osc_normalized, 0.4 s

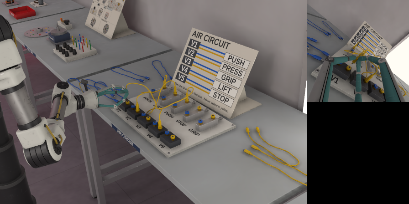R 562 -59 92, 98 -13 -13, -11 -98 16, 4, tips 0 -13 198, 5 5 197, -4 5 197. Base. Camera -322 -1390 902, 54 69 -48, 76 -64 -7

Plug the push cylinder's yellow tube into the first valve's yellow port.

[-0.014, -0.002, -0.043, 0.040, 0.010, -0.001, 0.84, 0.000, 0.000, 0.000, 0.000, 0.000, 0.000, 0.000, 0.000, 0.000, 0.000, 0.000, 0.000]
